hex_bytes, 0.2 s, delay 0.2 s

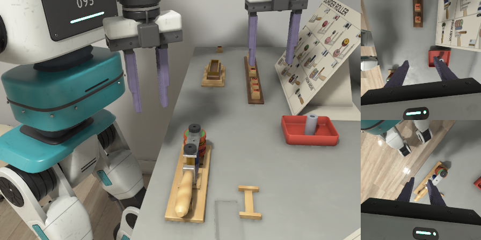R -70 276 552, 0 100 0, 94 0 35, 42. L 210 264 741, 1 100 -1, 100 -1 1, 80. Base. Camera 1272, -2 50 87, 100 4 0

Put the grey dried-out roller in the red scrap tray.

800800800800800800AB28027FC7FD800800800608800800800
